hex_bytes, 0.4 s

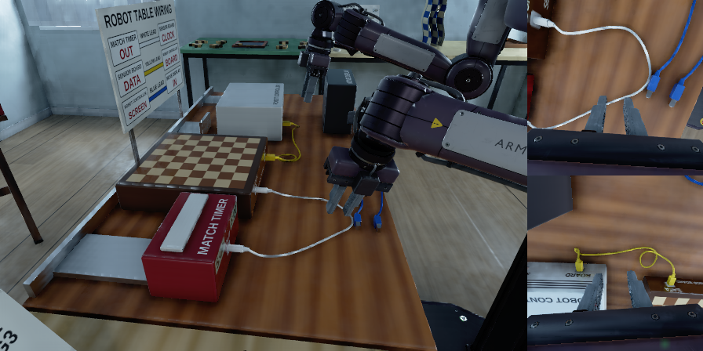R 120 283 940, -20 98 -1, 6 0 -100, 34. L 141 371 521, -23 95 19, 97 22 7, 23. Base. Camera 1216, 0 50 87, 100 1 0

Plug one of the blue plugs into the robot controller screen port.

800800800800800800B138949FC8737097DFAA1C9B800800800
